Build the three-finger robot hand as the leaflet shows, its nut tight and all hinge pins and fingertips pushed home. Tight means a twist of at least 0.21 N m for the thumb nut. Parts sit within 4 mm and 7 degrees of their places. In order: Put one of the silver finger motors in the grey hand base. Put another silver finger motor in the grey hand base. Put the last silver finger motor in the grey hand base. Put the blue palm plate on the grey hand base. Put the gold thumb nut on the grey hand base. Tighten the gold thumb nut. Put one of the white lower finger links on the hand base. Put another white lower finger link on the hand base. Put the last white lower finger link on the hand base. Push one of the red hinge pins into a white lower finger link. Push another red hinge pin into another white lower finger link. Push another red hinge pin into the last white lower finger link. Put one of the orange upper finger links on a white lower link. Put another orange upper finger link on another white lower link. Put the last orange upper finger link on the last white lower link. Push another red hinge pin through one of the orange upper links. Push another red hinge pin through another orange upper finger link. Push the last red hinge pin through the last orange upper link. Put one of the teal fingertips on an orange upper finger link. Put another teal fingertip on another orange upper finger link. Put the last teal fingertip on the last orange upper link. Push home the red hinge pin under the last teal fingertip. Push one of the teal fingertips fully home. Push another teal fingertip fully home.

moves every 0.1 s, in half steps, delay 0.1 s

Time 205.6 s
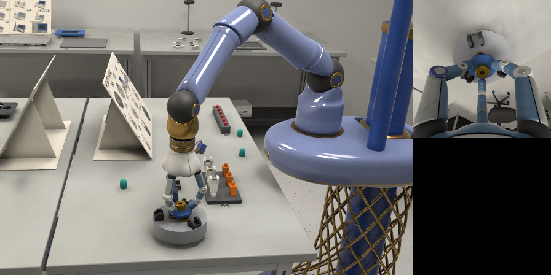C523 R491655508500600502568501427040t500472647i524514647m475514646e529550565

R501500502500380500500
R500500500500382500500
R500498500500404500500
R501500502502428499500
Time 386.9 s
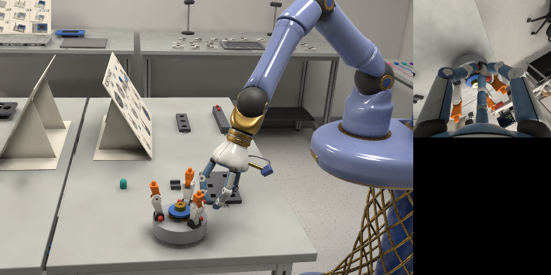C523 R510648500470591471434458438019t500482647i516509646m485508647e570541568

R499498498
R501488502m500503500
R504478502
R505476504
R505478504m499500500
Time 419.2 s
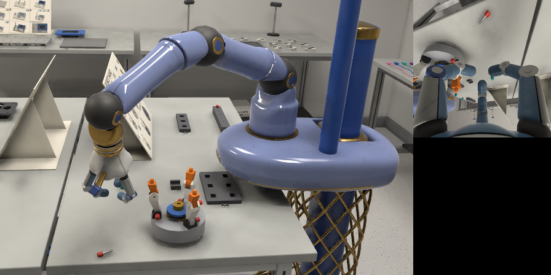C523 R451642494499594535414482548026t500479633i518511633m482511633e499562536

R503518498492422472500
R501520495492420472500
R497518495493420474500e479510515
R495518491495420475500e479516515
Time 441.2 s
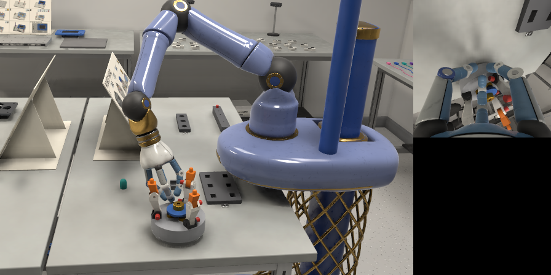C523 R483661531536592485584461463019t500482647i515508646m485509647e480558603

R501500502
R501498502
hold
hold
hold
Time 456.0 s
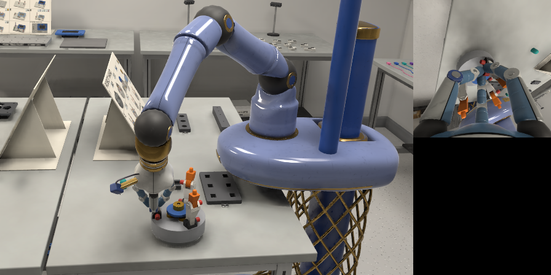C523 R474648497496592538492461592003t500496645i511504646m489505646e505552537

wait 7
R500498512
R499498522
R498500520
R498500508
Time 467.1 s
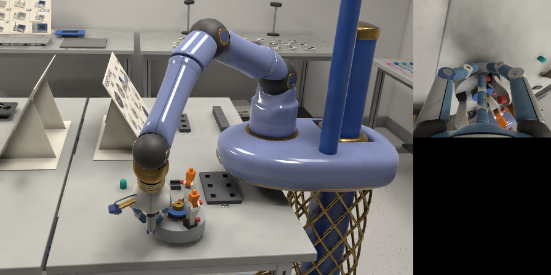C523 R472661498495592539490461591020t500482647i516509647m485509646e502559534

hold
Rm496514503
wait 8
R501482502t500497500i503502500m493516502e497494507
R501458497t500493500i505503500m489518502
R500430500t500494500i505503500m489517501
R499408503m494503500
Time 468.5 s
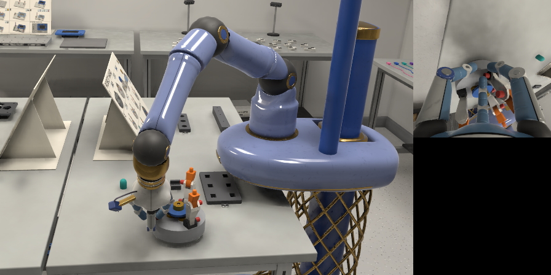C523 R472655498495592539490460591034t500478647i519511647m478522648e503556536

R498388508499500498500m501491499
R493372516497500499500m504488499
R485376537493500500500m504491499e515426563
R477386563488502500500m503495499
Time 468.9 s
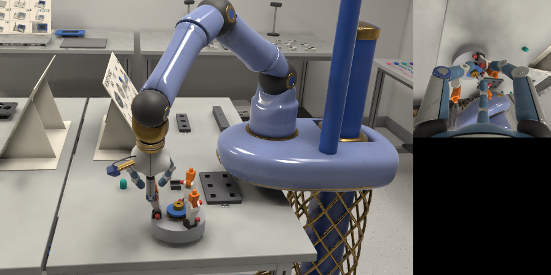C523 R471632500495593537490463592035t500476647i521512647m477516648e507541545

R466404591487504498500
R459424606486502497500
R453452617485502498500
R452480622485502498500
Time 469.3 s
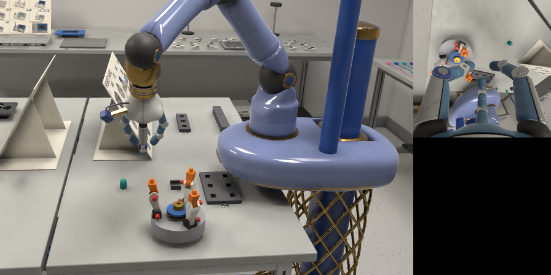C523 R463614519496596527491473596033t500476647i521512647m479513647e512527565

R453510624486504499500
R452536622486504499500
R456560613485502498500e486498558
R461576603485502498500e473510551
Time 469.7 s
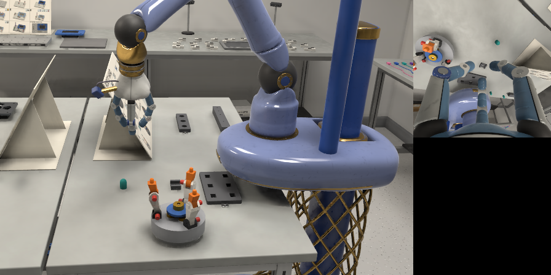C523 R453618544497599516493484598033t500476647i521512647m479512647e513523579

R466594591486502499500e461518544
R472604573486502499500e453528538
R477616556486502499500e441540531
R480622540487502501500e437550526
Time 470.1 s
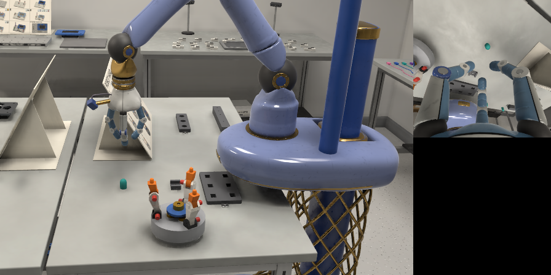C523 R447638562499600505494495600033t500476647i521512647m479512647e503529587

R488606523491500501500
R496586509494500501500
R499562503
R500544500
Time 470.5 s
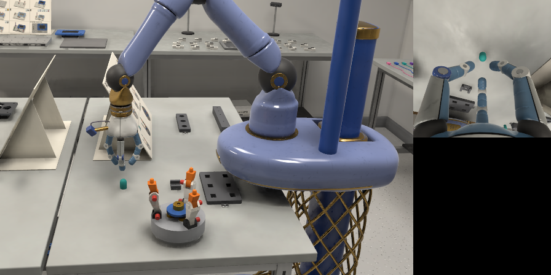C523 R445659566500600499495501600033t500476647i521512647m479512647e493538589

R502524499
R500510500
hold
hold
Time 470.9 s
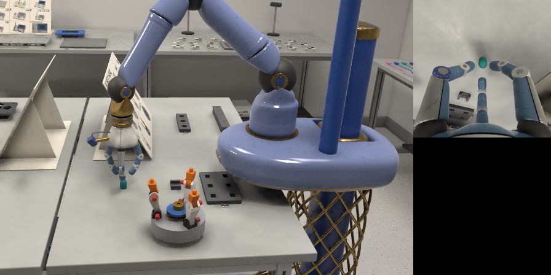C523 R445664566499600499494501600033t500476647i521512647m479512647e491539588

hold
R500516500
R500534500
R500538500
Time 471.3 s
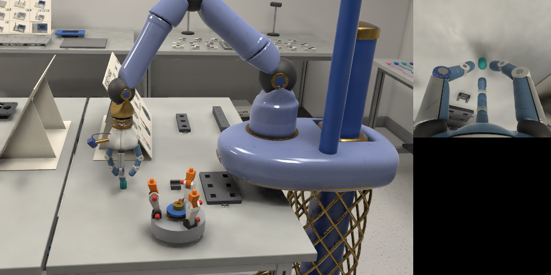C523 R445667566499600499495501600033t500476647i521512647m479512647e490541588

R500530500
R500518500
R500510500
R500504500
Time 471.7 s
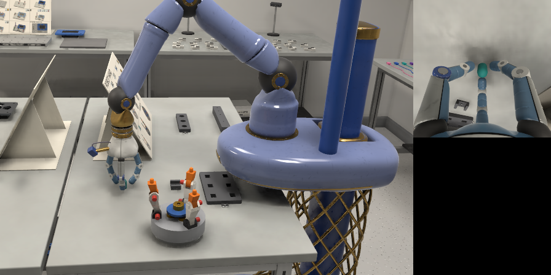C523 R444672566499600499495501600033t500476647i521512647m479512647e487544587

hold
hold
R500500500
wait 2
Rt500506500i495497500m505497500
Rt500511500i490494500m510494500
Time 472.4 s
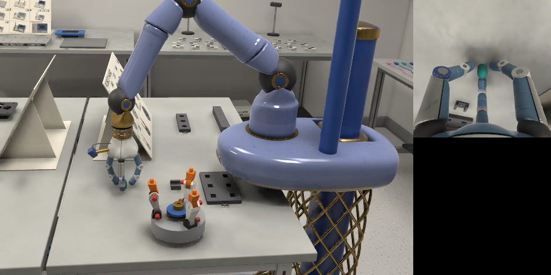C523 R445672566499600499494501600031t500477647i520512647m479512647e487544586

Rt500507500i494497500m506496500
Rt500505498i493496497m507496497
Rt500510495i486492492m514492492
Rt500516492i480488488m520489488
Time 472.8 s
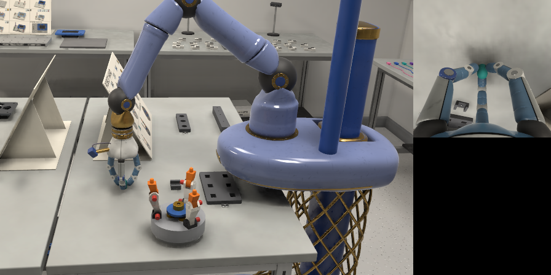C523 R445672566499600499494501600015t500484646i514508646m486508646e487544586

R500490500t500516492
R500470500
R502446496
R506424487e536458509
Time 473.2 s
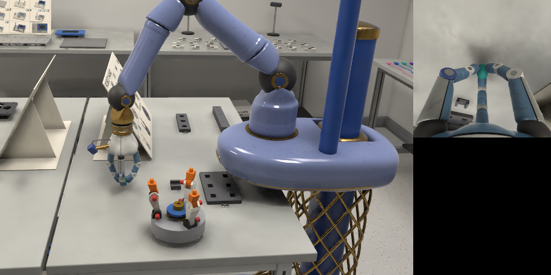C523 R445666566499600499494501600013t500486646i513507646m487507646e490540587

R510410471e544452504
R517400455501498497500e552450494
R526400438e554454484
R533408422501498497500
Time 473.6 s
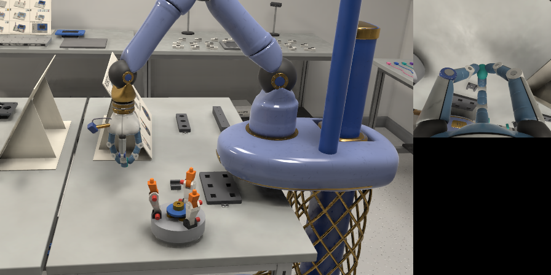C523 R448647557499600499494501600013t500486646i513507646m487507646e501530586

R540418411
R544430406499496498500
R547438400
R549448398
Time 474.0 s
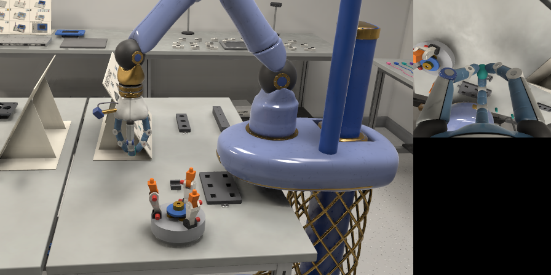C523 R457631538499600499492501600013t500486646i513507646m487507646e510524579

R551462395501498497500
R550476393e501508460
R543494404
R533510427500498500500
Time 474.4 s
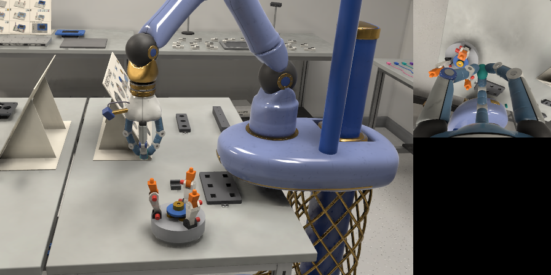C523 R467626517500600500491500600013t500486646i513507646m487507646e512525571

R524524451
R512530474
R505526492497500499500
R502514499
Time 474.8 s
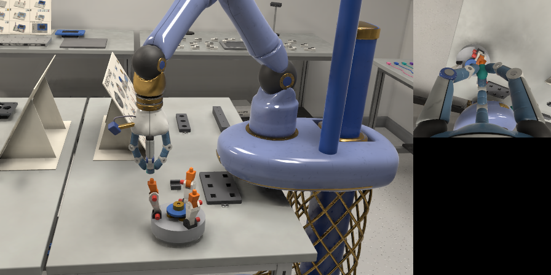C523 R470631510500600500490500599013t500486646i513507646m487507646e510528566

R501504502
hold
hold
R500500500
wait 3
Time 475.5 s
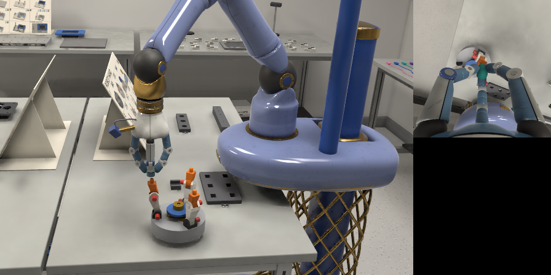C523 R470632510500600499490501599013t500486646i513507646m487507646e510528566

hold
R501508502
R503516501
R503518501
R503516501501500502500
R503516501
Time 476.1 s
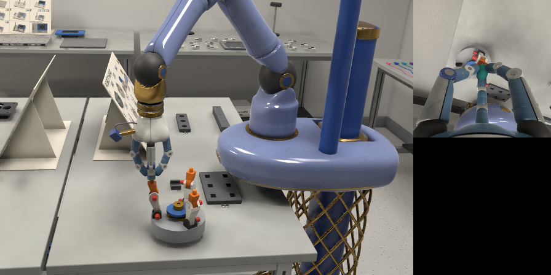C523 R471635510500600499490501599013t500486646i513507646m487507646e509529565

R503518501
R503516501
Ri482488488m517489489
R501508502
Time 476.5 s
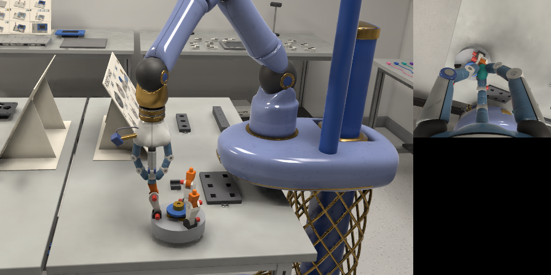C523 R471637510500600500490500599013t500486646i513507646m487507646e509529564

hold
hold
hold
hold
hold
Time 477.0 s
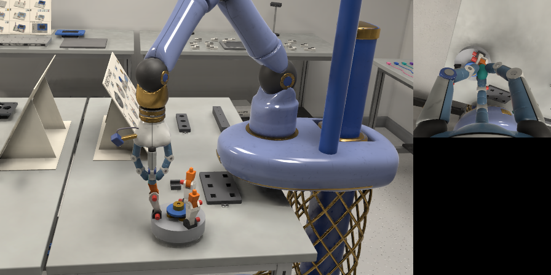C523 R471637510499600500490500599013t500486646i513507646m487507645e509529564

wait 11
R503502501499500503500t500512494i485490491m514492493
R503496501500500504500t500505498i494496497m505497498
R503496501500500504500t500499500i501500500m499500500
Rt500499500i501501500
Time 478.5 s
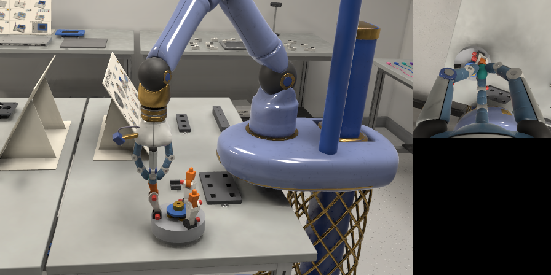C523 R472636510497600500490500599015t500484646i514508646m486507646e510528564

R500498500t500499499i501501499m499501499
Rt500498499i501501499m499501499
Rt500496500i504502500m496502500
Rt500495501i504502501m496503501
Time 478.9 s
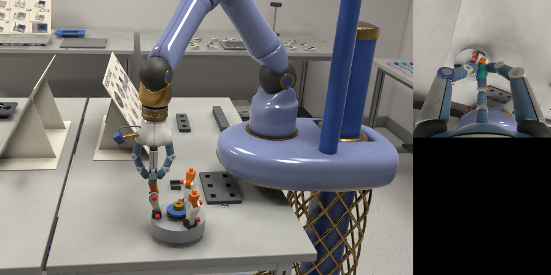C523 R472636510497600500490500599020t500481646i516509645m484509645e510528564

Ri504502501
R500492500m498502501
R500474500t500499500m498501500
R500454500t500499500
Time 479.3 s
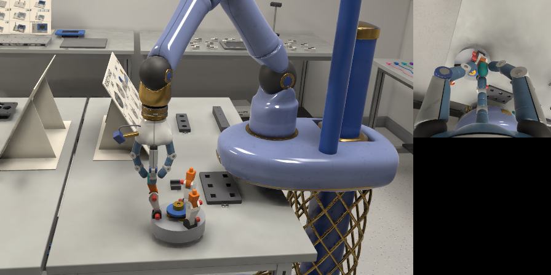C523 R471634510497600500490500599028t500478647i520511646m481511646e511527565

R500442500i500501500
R500444500
R500452500
R502470499
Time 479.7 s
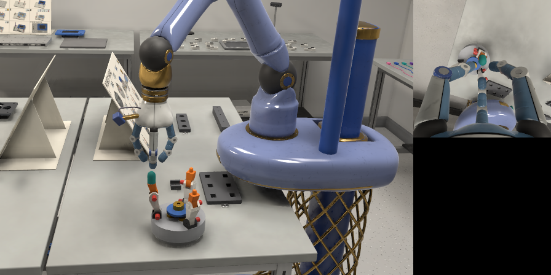C523 R472623510497600499490500599030t500477646i520512646m480511646e516524568

R500484500
hold
hold
R500500500
hold
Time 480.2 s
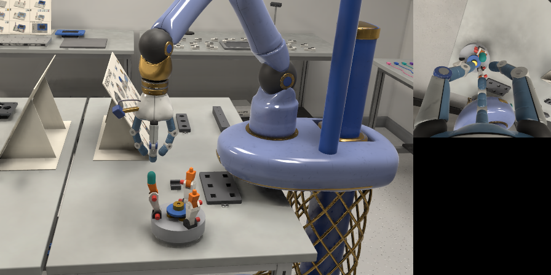C523 R472621510497600500490500599030t500477647i520512646m480511646e516523568

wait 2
B496501500
B489503500
B479506500
B470509500
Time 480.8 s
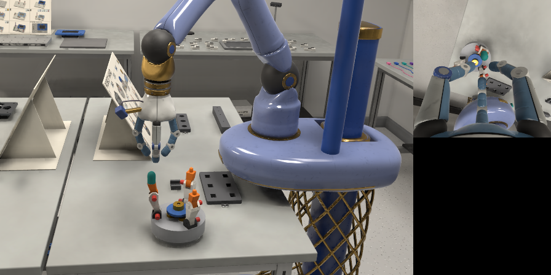C523 R476621509497600500490500599030t500477647i520512646m480511646e521524567

B462511500
B456513500
B451515500
B446516500
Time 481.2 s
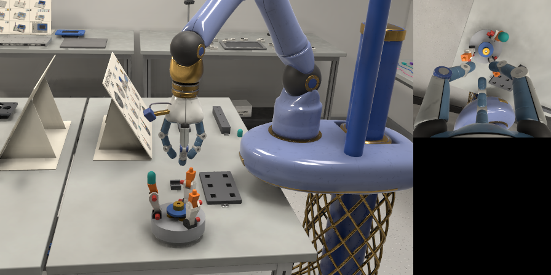C523 R494621506497600499490500599030t500477647i520512646m480511646e539524564

B444516500
B443516500
B444517500
B447516500
